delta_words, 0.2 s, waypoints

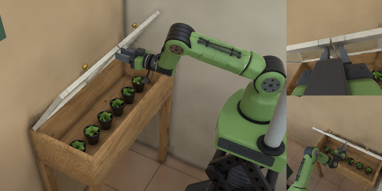R -83 799 1226, -88 4 48, 48 1 88, 34. Camera 1838, 1 64 77, 100 -2 0

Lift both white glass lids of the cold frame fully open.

R left 6 up 3 away 4 tipaway 1 close 1
